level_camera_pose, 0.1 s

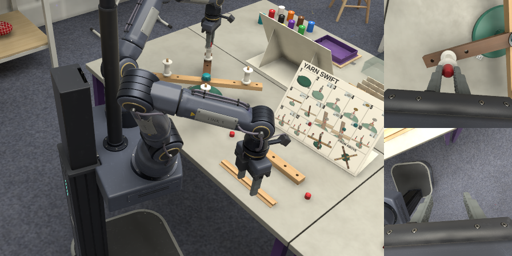R 222 946 856, 0 100 0, 43 0 -90, 58. L 155 1072 1817, 0 100 0, -45 0 -89, 21. Base. Camera 1260, 5 66 75, 100 -7 0
R555737464500600500543500410058 L539768704500600500455500411021 B500500500

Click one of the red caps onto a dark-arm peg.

L538768704500600500455500411000
